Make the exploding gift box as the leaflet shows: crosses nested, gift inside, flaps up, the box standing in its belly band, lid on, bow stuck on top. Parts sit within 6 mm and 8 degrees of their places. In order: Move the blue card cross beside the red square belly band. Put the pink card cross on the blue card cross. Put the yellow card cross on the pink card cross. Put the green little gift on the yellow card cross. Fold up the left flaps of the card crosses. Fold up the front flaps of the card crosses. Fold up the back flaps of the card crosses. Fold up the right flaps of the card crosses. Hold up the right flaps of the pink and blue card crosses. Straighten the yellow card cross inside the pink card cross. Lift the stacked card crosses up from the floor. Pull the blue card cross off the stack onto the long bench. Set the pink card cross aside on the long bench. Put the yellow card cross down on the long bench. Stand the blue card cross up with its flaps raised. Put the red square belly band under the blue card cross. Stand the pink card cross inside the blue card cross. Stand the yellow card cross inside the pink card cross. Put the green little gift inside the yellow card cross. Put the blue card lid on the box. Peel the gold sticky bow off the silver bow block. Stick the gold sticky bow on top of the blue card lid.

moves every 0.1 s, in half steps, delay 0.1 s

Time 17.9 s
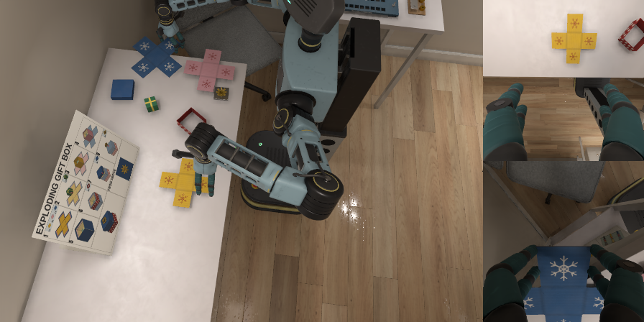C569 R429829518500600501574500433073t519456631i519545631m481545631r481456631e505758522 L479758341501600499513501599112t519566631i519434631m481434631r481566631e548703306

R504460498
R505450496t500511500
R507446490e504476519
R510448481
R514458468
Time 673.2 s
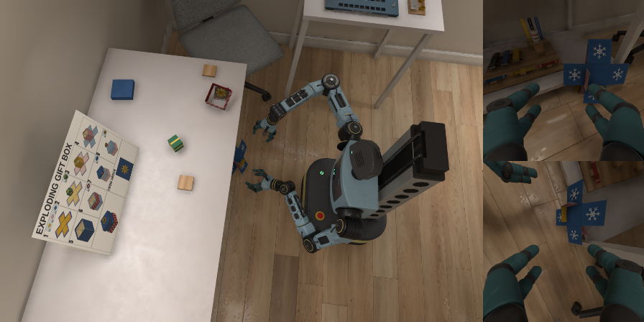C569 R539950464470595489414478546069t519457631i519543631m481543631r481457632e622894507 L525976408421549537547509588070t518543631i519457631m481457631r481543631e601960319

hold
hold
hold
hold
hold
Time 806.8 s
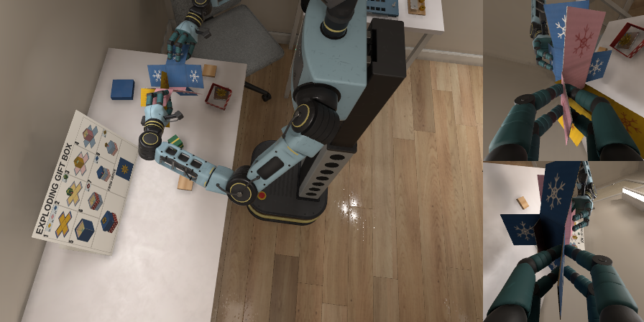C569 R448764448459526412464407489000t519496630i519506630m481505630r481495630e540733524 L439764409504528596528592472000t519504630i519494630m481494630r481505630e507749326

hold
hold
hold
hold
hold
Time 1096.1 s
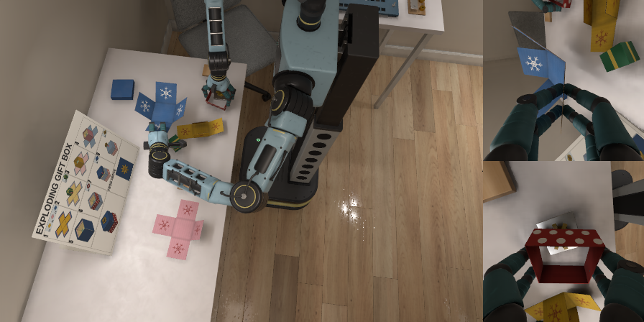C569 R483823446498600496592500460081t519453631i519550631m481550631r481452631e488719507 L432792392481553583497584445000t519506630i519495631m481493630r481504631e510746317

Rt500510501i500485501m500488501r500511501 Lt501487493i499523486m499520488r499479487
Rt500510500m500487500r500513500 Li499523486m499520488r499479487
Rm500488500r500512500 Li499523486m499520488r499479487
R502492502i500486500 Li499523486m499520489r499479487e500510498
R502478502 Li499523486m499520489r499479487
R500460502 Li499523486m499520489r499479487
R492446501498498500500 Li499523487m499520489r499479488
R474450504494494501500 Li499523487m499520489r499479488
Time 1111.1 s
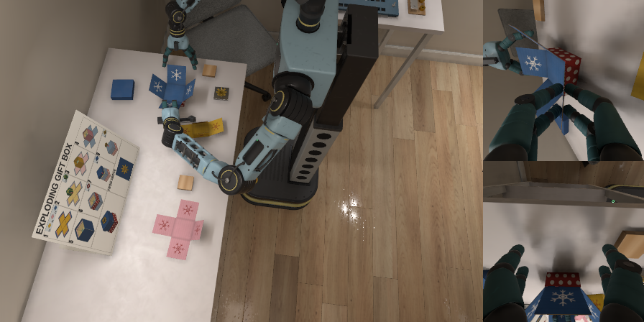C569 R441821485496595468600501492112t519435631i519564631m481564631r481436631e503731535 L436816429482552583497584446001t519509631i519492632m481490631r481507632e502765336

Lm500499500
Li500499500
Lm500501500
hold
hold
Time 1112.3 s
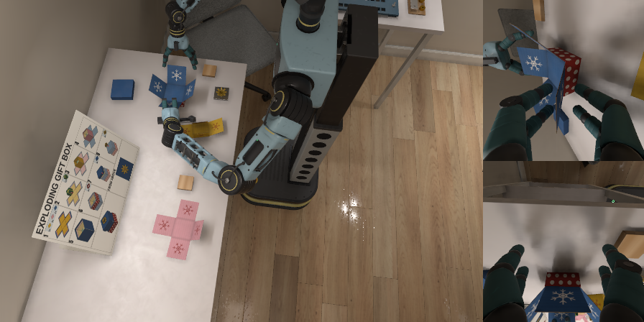C569 R441821485496595468600501492112t519435631i519564631m481564631r481436631e503731535 L436816429482552583497584446032t519524631i519476631m481476631r481524631e502765336

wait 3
L505494491
L506488483e500488486
L508478471
L509470462
L510466456
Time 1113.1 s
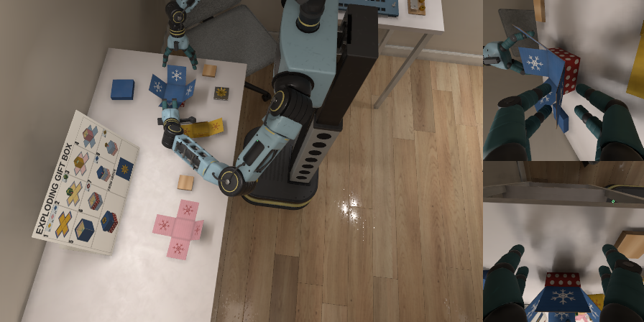C569 R441821485496595468600501492112t519435631i519564631m481564631r481436631e503731535 L436815427481553583497584446034t519525631i519475631m481474631r481525631e502764334

L510466454
L510468458
L511474464
L510480472
L507484481
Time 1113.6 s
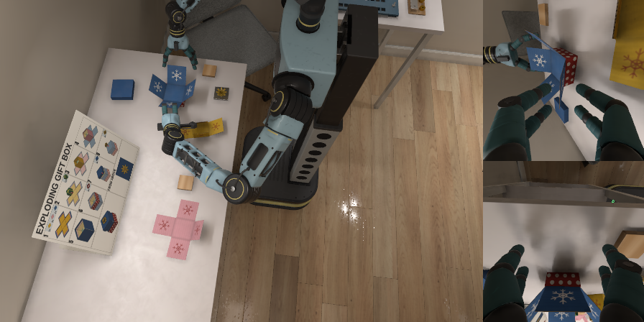C569 R441821485496595468600501492112t519435631i519564631m481564631r481436631e503731535 L438809418481553583497584446034t519525631i519475631m481474631r481525631e506759327

L505490489
hold
hold
hold
L504490485500496498500t500496500i500504500m500504500r500496500
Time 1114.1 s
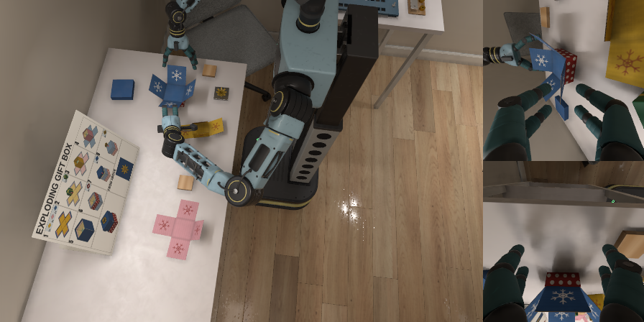C569 R441821485496595468600501492112t519435631i519564631m481564631r481436631e503731535 L439807415482553583497584446034t519525631i519475631m481474631r481525631e507757325

L508482469498488498500
L514470444495480497500t500499500i500502500m500501500r500499500
L520462427491474495500t500496499i500508498m500507499r500493499
L523454416491470495500t499500500i500501500m500500501r500501500
L522452412491468493500t500495499i500508498m500508498r500493498
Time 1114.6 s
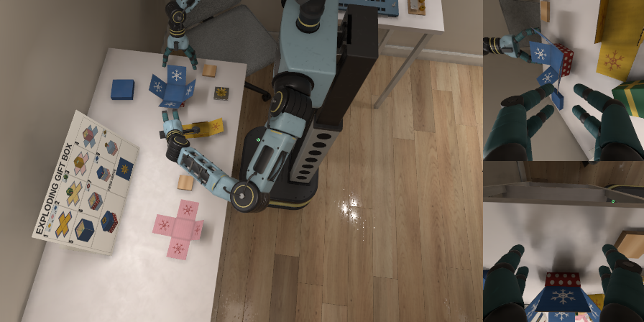C569 R441821485496595468600501492112t519435631i519564631m481564631r481436631e503731535 L441802406473556579506582444024t519521630i519480630m481479631r481520630e511751318

L518452413491466495500t500500501i500498501m500499501r500501501
L516452413491466493500m500499500
L516454413491466495500
L518456413491466493500t500501500
L524462412491466493500
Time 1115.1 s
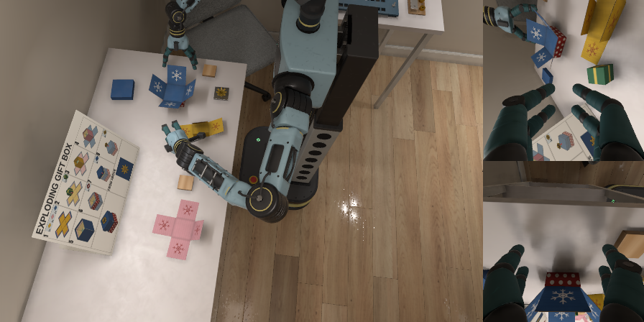C569 R441821485496595468600501492112t519435631i519564631m481564631r481436631e503731535 L444793387458562566523578442025t518521631i519480631m481479631r481521631e521731308

L531468413491466493500
L537484414491466495500
L543500415489466495500e538408509
L549512417489466493500
L551518416491466493500
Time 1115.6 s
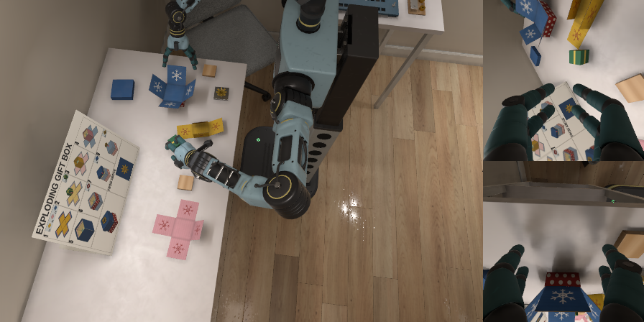C569 R441821485496595468600501492112t519435631i519564631m481564631r481436631e503731535 L450789369446568550541573445025t518521631i519479631m481479631r481521631e531708307

L553518416491466493500
L555520418491464495500
L555522418491464493500
L553522418491464493500
L553522416489464493500
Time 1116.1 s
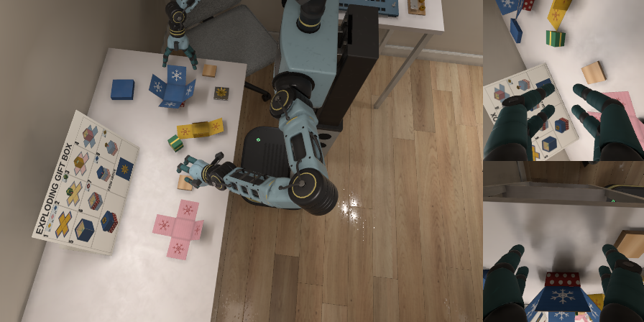C569 R441821485496595468600501492112t519435631i519564631m481564631r481436631e503731535 L461793351439573531556568452026t518521631i519479631m481479631r481521631e545704308

L553520414489464493500
L553520414489464493500
L553518416489464493500
L553518416489464493500
L551520416489464493500
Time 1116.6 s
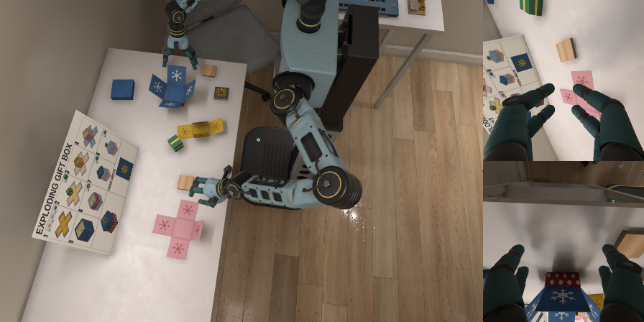C569 R441821485496595468600501492112t519435631i519564631m481564631r481436631e503731535 L471797333437577510570562464026t518521631i519479631m481479631r481521631e560705311

L547526419489464493500
L540532422489464493500
L525538432491466493500
L511540444491470495500
L503536459493476495500
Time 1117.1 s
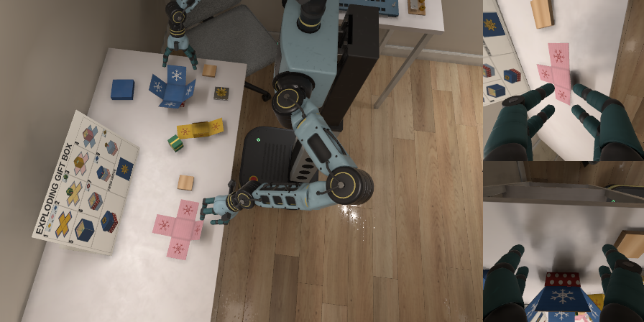C569 R441821485496595468600501492112t519435631i519564631m481564631r481436631e502731535 L479804317441580489580556478026t518521631i519479631m481479631r481521631e569710314

L498528472494482497500
L500516484
hold
hold
hold
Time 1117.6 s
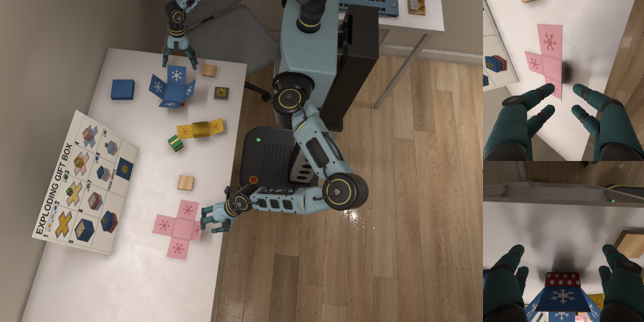C569 R441821485496595468600501492112t519435631i519564631m481564631r481436631e502731535 L479809311444580481583554485026t518521631i519479631m481479631r481521631e569717312

L496504501
L488514500
L479526497
L475536493
L473542492
L473544492
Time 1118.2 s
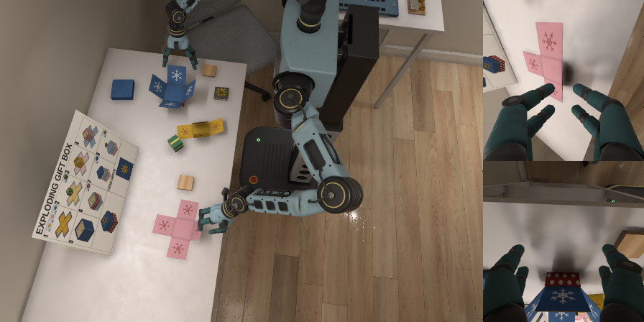C569 R441821485496595468600501492112t519435631i519564631m481564631r481436631e502731535 L476812311443580481582554485026t518521631i519479631m481479631r481521631e565720311

L475542491
L477534493
L483526494
L490516497
L496508499
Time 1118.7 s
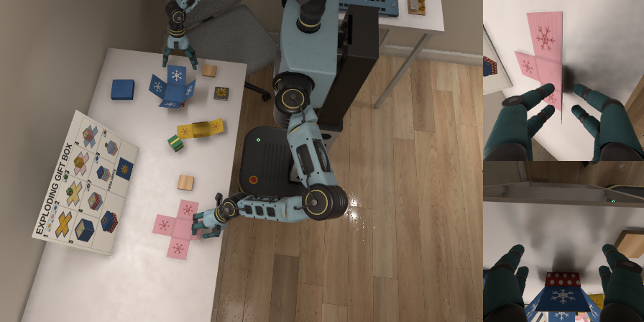C569 R441821485496595468600501492112t519435631i519564631m481564631r481436631e502731535 L470821309443580481582554485026t518521631i519479631m481479631r481521631e557725308

hold
hold
hold
Lt500495500i500505500m500504500r500495500
hold
Lt500495500i500505500m500504500r500495500
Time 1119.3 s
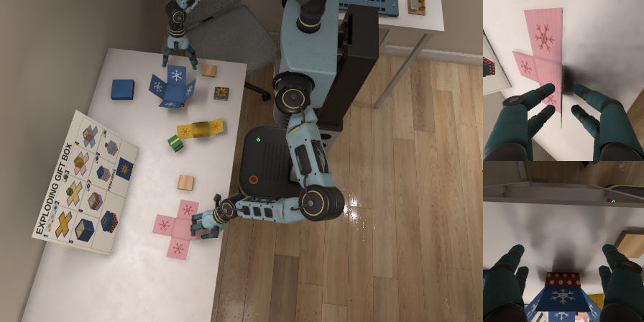C569 R441821485496595468600501492112t519435631i519564631m481564631r481436631e503731535 L469822309444580481583554485021t518519631i519481631m481480631r481519631e555726308

Lt500495500i500505500m500504500r500495500
Lt500495500i500505500m500504500r500495500
Lt500495500i500505500m500504500r500495500
Lt500495500i500505500m500504500r500495500
Lt500495500i500505500m500504500r500495500
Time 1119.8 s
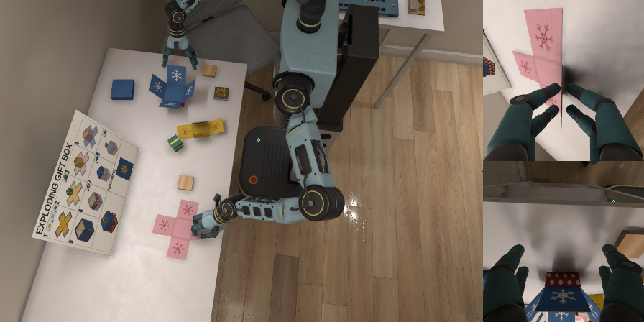C569 R441821485496595468600501492112t519435631i519564631m481564631r481436631e502731535 L469822309444580481583554485006t518511631i519488631m481486631r481512631e555726308

Lt500495500i500505500m500504500r500495500
Lt500495500i500505500m500504500r500495500
Lt500499500i500501500m500504500r500496500
Lm500504500
Lt500497499i500504499m500501500r500498499
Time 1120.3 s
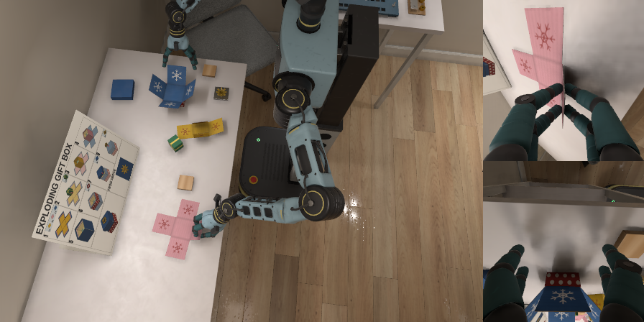C569 R441821485496595468600501492112t519435631i519564631m481564631r481436631e502731535 L469822309444580481583554485000t518507632i519492632m481491631r481506632e555726308

Lt500492497i500513495m500508496r500490495
Lt500487494i500520490m500516492r500482490
Lt500484492i500524486m500521488r500478487
hold
Lt500485492
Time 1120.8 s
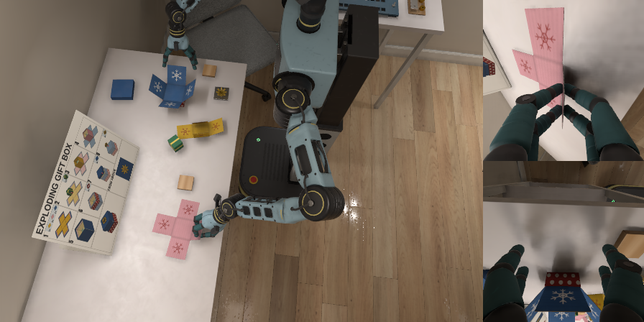C569 R441821485496595468600501492112t519435631i519564631m481564631r481436631e502731535 L469822309444580481583554485000t518505631i519494632m481493630r481504631e555726308

R502496502t500506500i500494500m500495500r500506500
R503488504495504497500t500512500i500488500m500488500r500512500 L504488499501500506500
R503476506491508493500t500511500i500488500r500511500 L506476501502502514500
R502458512484514488500t500511500i500489500m500489500r500511500 L509456505503504522500
R502444516479520483500t500511500i500489500m500490500r500511500 L508440513506508527500
R503436520477524481500t500511500i500489500m500489500r500511500 L500426526505514525500
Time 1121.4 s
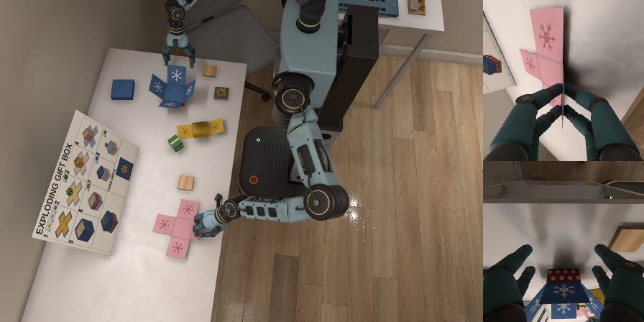C569 R441818485498593464599497488088t519448631i519552631m481553632r481448631e504731536 L469819309439577482579559484000t518505631i519494632m481493630r481504631e560726309

R503432520475524479500t500511500i500489500m500490500r500511500 L493418537505518524500
R503434520475524479500t500511500i500489500m500490500r500511500 L486414548505522520500
R502440518473524477500t500511500i500489500m500489500r500511500 L485414553504524518500
R504452514473524477500t500506500i500489500m500489500r500511500 L482424563504528514500
R505464509473524477500t500505500i500495500m500490500r500505500 L482434573503530510500
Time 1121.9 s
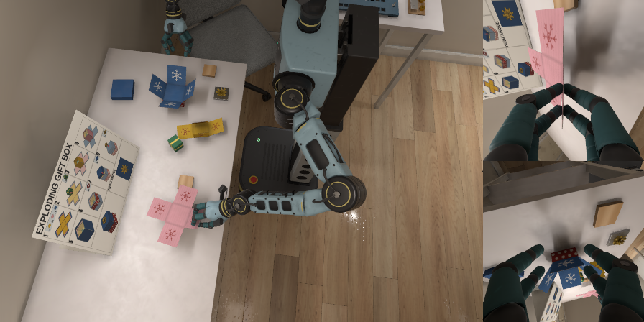C569 R442804489503586449594480473054t519466632i519536632m481538632r481464632e508729541 L468803316426567493567571478000t518505631i519494632m481493630r481504631e569720312

R505474503475524479500t500504499i500495499m500495499r500505499 L481446583503532506500
R504480499475524479500i500496499m500497499r500504499 L482454591501532504500
R506484499475524479500t500506499i500490498m500492498r500510498 L480458594500534502500
R506486499473524479500t500502500i500497500m500496500r500503500 L482460593500534502500
R506486499473524479500t500499500i500501500m500500501r500499500 L482460593502534502500
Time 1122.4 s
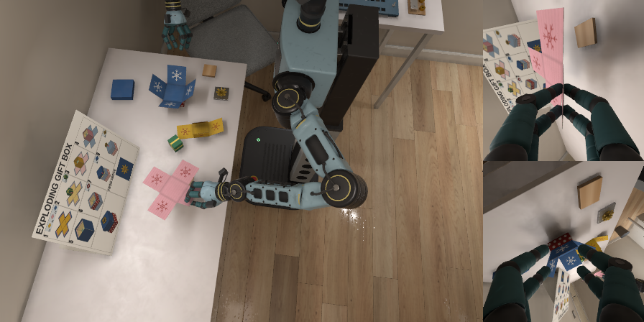C569 R442799489506575434584460463038t519473631i519527631m481528631r481473631e510731542 L464791333424564510558574466000t518505631i519494632m481493630r481504631e566711312

R506486499473524479500m500503501 L482462593502534502500
R506484499475524477500 L480460594502534502500
R506484499475526477500 L478460592500534502500
R508484499475526479500 L478462594500534502500
R508486499473526479500 L479468596502534502500
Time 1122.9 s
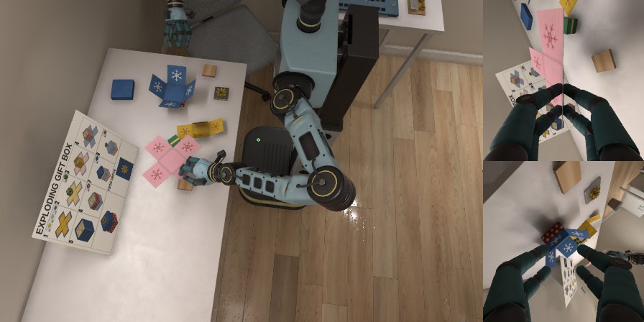C569 R443795489503560420569441458040t519472631i519528631m481528631r481473631e512734544 L459783352428564528548574453000t518505631i519494632m481493630r481504631e555704310

R508484497473524479500 L477476598502534502500
R508486497473524479500 L473484599502536502500
R508484497475524479500 L467488597500536502500
R508486497475524479500 L463490596500536500500
R508486499473524479500 L465490596500536500500
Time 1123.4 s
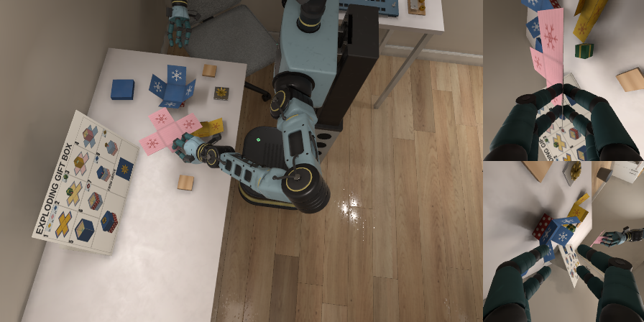C569 R444792488496545411552425460040t519472631i519528631m481528631r481472631e516737546 L454779372437563545534575443000t518505631i519494632m481493630r481504631e538701309

R508486499473524479500 L467492597500536500500
R508484499473524479500 L467492597502536502500
R508484499473524479500 L467492597502536502500
R508484499475524477500 L467492599502538502500
R506484497475524477500 L470492603502538502500
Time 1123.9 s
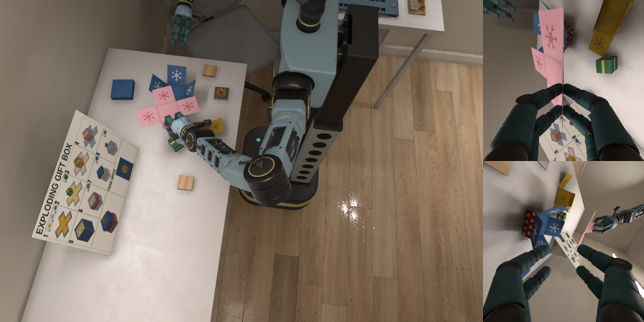C569 R445789488486530406533411467040t519472631i519528631m481528631r481472631e522739549 L446777391450564559520574436000t518505631i519494632m481493630r481504631e516697314

R506486497475524479500 L472492605502536502500
R508484497473524479500 L472494605502532500500
R510484497473524479500 L474496603500530500500
R507484495473524479500 L473498599500530500500e425484601
R507486495477522481500 L476500590500526502500
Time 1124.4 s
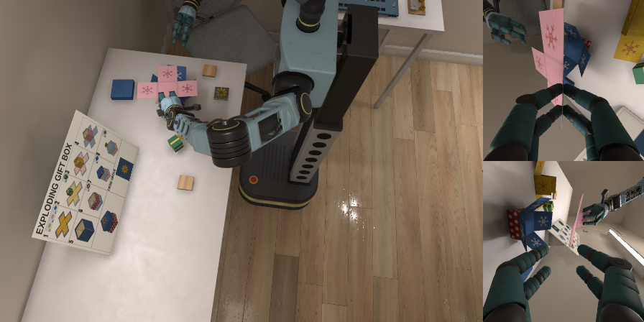C569 R446786487472515405514403480040t519472631i519528631m481528631r481472631e528740552 L440776413466563569504575434000t518504631i519494632m481493630r481504631e495687334

R507488495479520483500 L479500580500522502500e452514561
R506490497484516488500 L486498558500518502500e465520537
R506492497489512491500 L489498540500512502500e476522517
R504494497493506495500 L493496519500508502500
hold
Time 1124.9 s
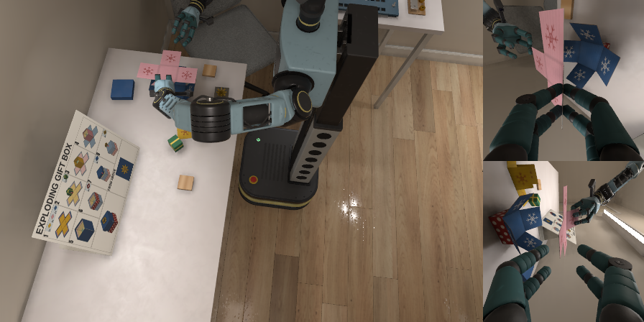C569 R446784487461506408500400493040t519472631i519528631m481528631r481472631e532741553 L436776429477563574493575434000t518504631i519494632m481493630r481504631e486689346

hold
L502500500500500500500
hold
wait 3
R501498496
L501500496
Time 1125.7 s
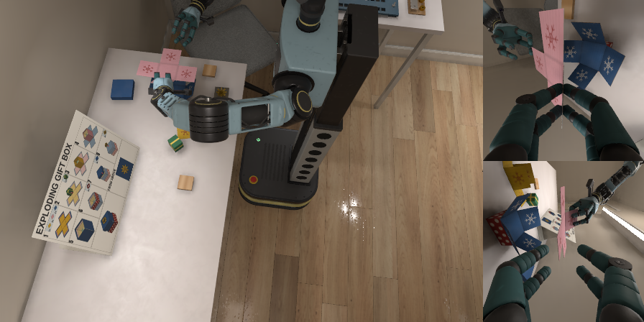C569 R447783486460506408499400494040t519472631i519528631m481528631r481472631e533741553 L435776430478563574492575434000t518504631i519494632m481493630r481504631e485690347

hold
Li500524486r500480489
hold
hold
R501502490498500502500
R495504478496500503500
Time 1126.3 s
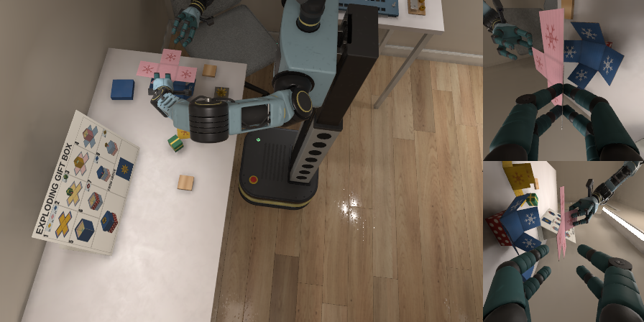C569 R446783486460506408499400494040t519472631i519528631m481528631r481472631e533741553 L435776429478563574492575434000t518504631i519494632m481493630r481504631e485690346

R489506461494500503500
R481506450492500501500e467520480
R478508442492500501500
R478508440490502503500
R481508446492502503500
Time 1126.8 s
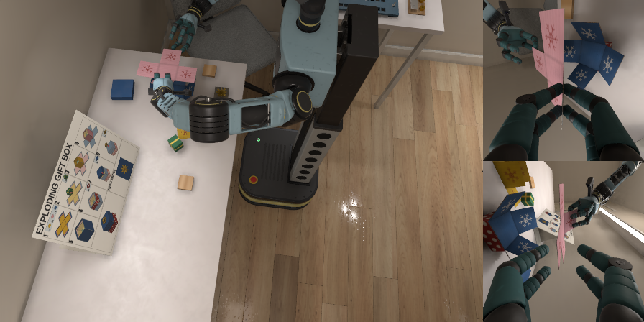C569 R444785479460501408500400499040t519472631i519528631m481528631r481472631e528744550 L435776429478563574492575434000t518504631i519494632m481493630r481504631e485690346

R483508452492502503500 L504498499
R487508463
R490504473496500501500
hold
R499500492
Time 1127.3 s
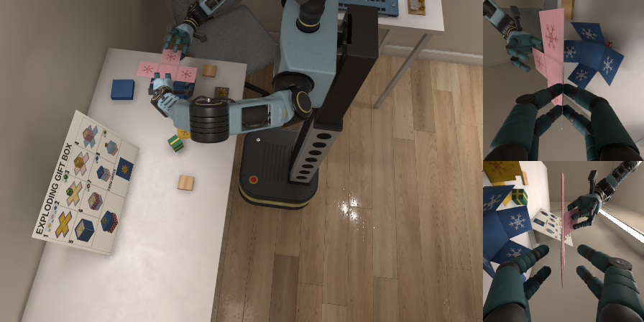C569 R440786470460496408502400503040t519472631i519528631m481528631r481472631e523749546 L435776429478563574492575434000t518504631i519494632m481493630r481504631e485690346

hold
hold
hold
Rt500504501i500496501m500494500r500504501
hold
Rt500505500i500496500r500504500
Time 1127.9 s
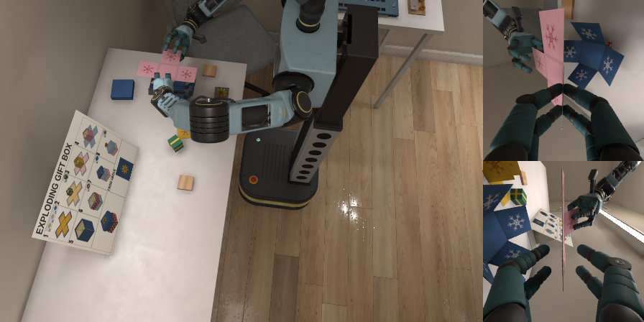C569 R439786469460496408502400504037t519474631i519526631m481526631r481474631e523750545 L436776429478563574492575434000t518504631i519494632m481493630r481504631e485690346

Rt500506500i500495500m500494500r500505500
Rt500506500i500494500m500494500r500506500
Rt500505500m500494500
Rt500506500i500495500m500494500r500505500
Rt500506500i500495500m500494500r500505500
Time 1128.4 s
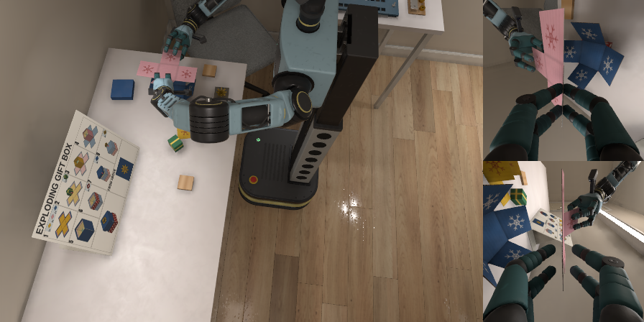C569 R439786469460496408502400504021t519482631i519519631m481517631r481481631e523750545 L436776429478563574492575434000t518504631i519494632m481493630r481504631e485690346

Rt500506500i500495500m500494500r500505500
Rt500506500i500495500m500494500r500505500
Rt500506500i500495500m500494500r500505500
Rt500506500i500495500m500494500r500505500
Rt500506500i500495500m500495500r500505500
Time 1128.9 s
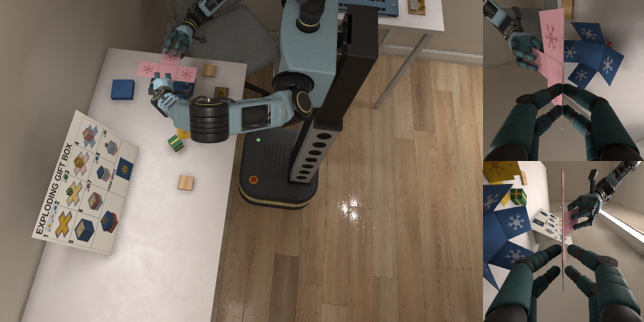C569 R439786469460496408502400504005t519491631i519512631m481509631r481488631e523750545 L435776429478563574492575434000t518504631i519494632m481493630r481504631e485690346

Ri500495500r500505500
Rt500500499i500495500m500499500r500505500
Rt500504498i500496498m500494497r500504498
Rt500510495i500489494m500486493r500511494
Rt500515493i500482490m500478488r500518490
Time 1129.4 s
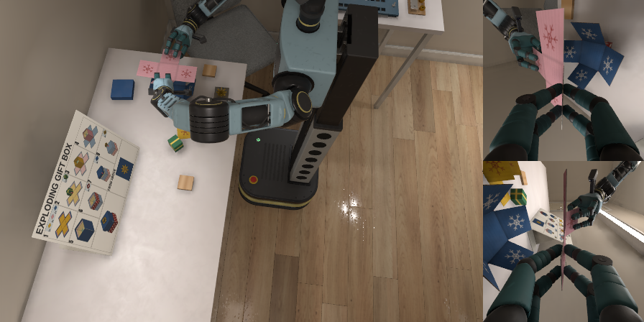C569 R439786469460496408502400504000t519494631i519508631m481506632r481492631e523750545 L436776429478563574492575434000t518504631i519494632m481493630r481504631e485690346

Rt500516491i500479488m500476486r500520488
Rt500515492i500480489
hold
R502496500506500499500m500478487r500519489 Lt500487493i500524485
R502492500512502498500
R504486499522500497500
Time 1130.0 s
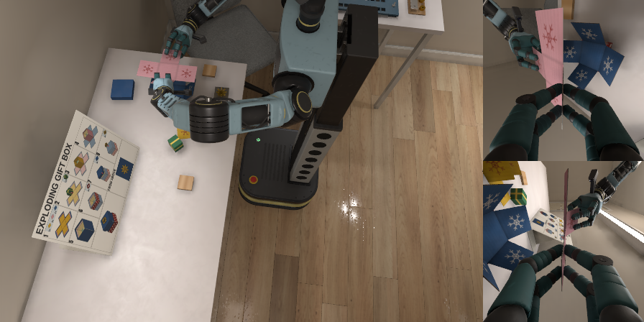C569 R439786469460496408502400503000t519496631i519507630m481505631r481494630e523750545 L436776430478563574492575434000t518504631i519494632m481493630r481504631e485690347

R504482497530500496500
R504480497534500495500
R503480495536500495500
R503480495536500495500
R503480495536500497500
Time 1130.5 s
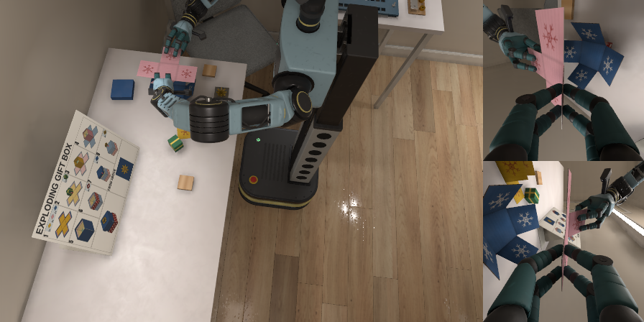C569 R440784469460515410500401484000t519496631i519507630m481505631r481494630e523741549 L436776429478563574492575434000t518505631i519494631m481493630r481504631e485690346

R501480494536500497500
R501480494538500495500
R501482492538500495500
R501482492538500495500
R501484490536500495500
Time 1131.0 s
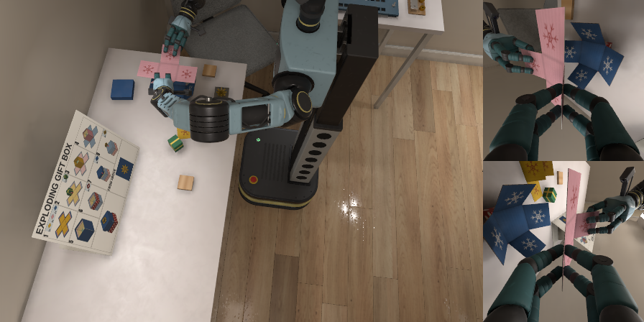C569 R440781468460538417497409459000t519496631i519507630m481505631r481494630e521728551 L436776429478563574492575434000t518505631i519494631m481493630r481504631e485690347

R501482490536500495500
R501484490538500495500
R501484490538502495500
R500484488538502495500
R500484488538502495500
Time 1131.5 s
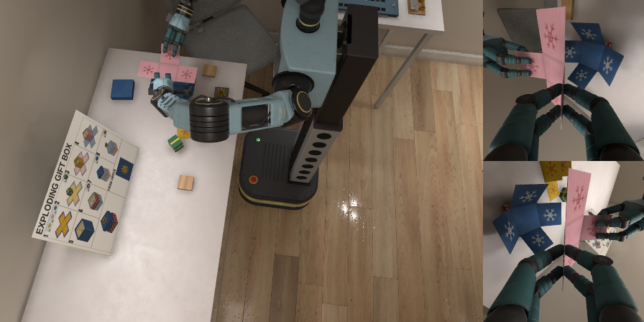C569 R440778466461559429495422438000t519496631i519507630m481505631r481494630e515709546 L436776429478563574492575434000t518505631i519494631m481493630r481504631e485689347

R502486486538500495500
R502488486538500495500e473412421
R500488484538500495500e478430426
R500488484538502495500e480444430
R500490484538502495500e482450428
